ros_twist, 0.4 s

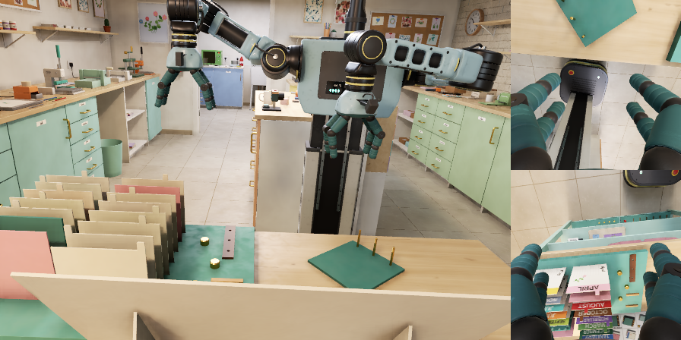R 364 -450 300, 0 0 -100, 0 100 0, 112, tips 19 -66 131, 19 66 131, -19 66 131, -19 -66 131. L 460 -42 229, -1 0 -100, 17 -98 0, 73, tips 19 44 131, 19 -45 131, -19 -45 131, -19 45 131. Base. Camera 1240 -190 441, -94 -8 -33, -10 99 4

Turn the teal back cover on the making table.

right_twist: {linear: {x: 0.000, y: 0.000, z: 0.000}, angular: {x: 0.00, y: 0.00, z: 0.00}}
right_gripper: {position: 0.112}
right_thumb: {thumb_x: 0.000, thumb_y: 0.000, thumb_z: 0.000}
right_index: {index_x: 0.000, index_y: 0.000, index_z: 0.000}
right_middle: {middle_x: 0.000, middle_y: 0.000, middle_z: 0.000}
right_ring: {ring_x: 0.000, ring_y: 0.000, ring_z: 0.000}
left_twist: {linear: {x: 0.062, y: 0.064, z: -0.136}, angular: {x: 0.00, y: 0.00, z: 0.63}}
left_gripper: {position: 0.039}
left_thumb: {thumb_x: 0.000, thumb_y: -0.038, thumb_z: 0.000}
left_index: {index_x: 0.000, index_y: 0.035, index_z: 0.000}
left_middle: {middle_x: 0.000, middle_y: 0.035, middle_z: 0.000}
left_ring: {ring_x: 0.000, ring_y: -0.035, ring_z: 0.000}
cmd_vel: {linear: {x: 0.000, y: 0.000}, angular: {z: 0.000}}
